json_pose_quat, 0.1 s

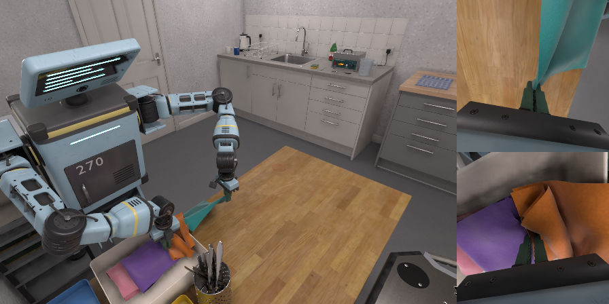R 336 47 790, -1 -10 -100, 12 99 -10, 7. L 384 361 864, 0 0 -100, -98 18 0, 3. Base. Camera 993 -214 1651, -60 59 -54, 72 70 -4
{"right": {"position": [0.336, 0.047, 0.790], "rotation": [0.004, -0.061, -0.997, 0.049], "gripper": 0.007}, "left": {"position": [0.384, 0.361, 0.864], "rotation": [0.001, 0.642, -0.767, -0.002], "gripper": 0.003}, "base": [0.000, 0.000, 0.000]}

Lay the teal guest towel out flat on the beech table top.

{"right": {"position": [0.336, 0.049, 0.790], "rotation": [0.002, -0.061, -0.997, 0.043]}, "left": {"rotation": [0.001, 0.641, -0.767, -0.002]}}
